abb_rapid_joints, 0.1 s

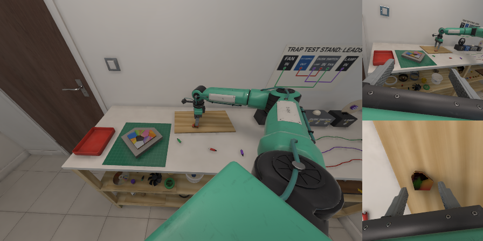R joints 79 73 -90 94 -94 79 -29, 551 -514 911, 0 0 -100, 77 -64 0, 61. L joints -12 34 51 125 127 -87 136, 364 392 1134, 43 -90 -7, -90 -43 2, 110. Torso joints 655. Base. Head -37 41. Camera 120 -52 1454, 60 -46 -66, -61 -79 0
T_ROB_R: MoveAbsJ [78.9,73.2,-90.0,94.0,-93.9,79.4,-29.0], vmax, fine, tool0;
T_ROB_R: g_MoveTo 60.5;
T_ROB_L: MoveAbsJ [-11.8,34.3,50.8,124.9,126.9,-86.7,136.4], vmax, fine, tool0;
T_ROB_L: g_MoveTo 110.0;
Set_torso [654.9];
Set_base [0.0,0.0,0.0];
Set_head [-37.4,40.9];

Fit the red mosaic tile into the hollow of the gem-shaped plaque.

T_ROB_R: MoveAbsJ [79.7,72.8,-92.4,93.6,-93.8,77.7,-28.9], vmax, fine, tool0;
T_ROB_L: MoveAbsJ [-11.8,34.2,50.8,124.9,126.8,-86.7,136.3], vmax, fine, tool0;
